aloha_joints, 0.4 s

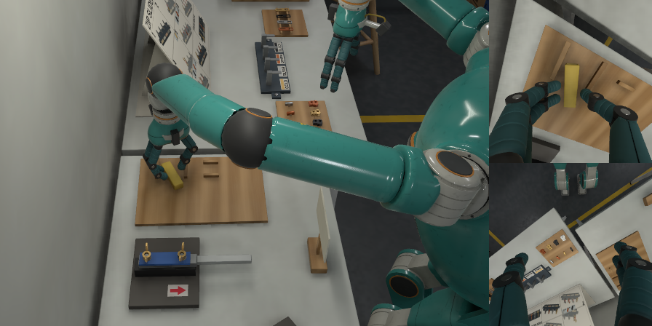R joints 126 50 -50 114 116 -111 10, 368 -53 242, 0 0 -100, 0 100 0, 126, tips 0 -75 146, 12 74 147, -12 74 147. L joints 128 56 -108 69 -65 74 -91, 635 223 42, 0 0 -100, -56 -83 0, 29, tips 0 23 145, 12 -22 146, -12 -23 146. Torso joints 365. Camera 79 996 971, 32 -65 -69, -88 -47 3
[2.233, 0.978, -1.885, 1.204, -1.142, 1.297, -1.585, 0.23, 0.000, 0.023, 0.145, 0.012, -0.022, 0.146, -0.012, -0.023, 0.146, 2.196, 0.871, -0.880, 1.983, 2.023, -1.932, 0.170, 1.00, 0.000, -0.075, 0.146, 0.012, 0.074, 0.147, -0.012, 0.074, 0.147, 0.365]

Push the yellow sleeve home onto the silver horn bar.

[2.207, 0.971, -1.886, 1.204, -1.154, 1.271, -1.582, 0.21, 0.000, 0.023, 0.146, 0.012, -0.021, 0.147, -0.012, -0.022, 0.146, 2.196, 0.871, -0.880, 1.983, 2.023, -1.932, 0.170, 1.00, 0.000, -0.075, 0.146, 0.012, 0.074, 0.147, -0.012, 0.074, 0.147, 0.365]
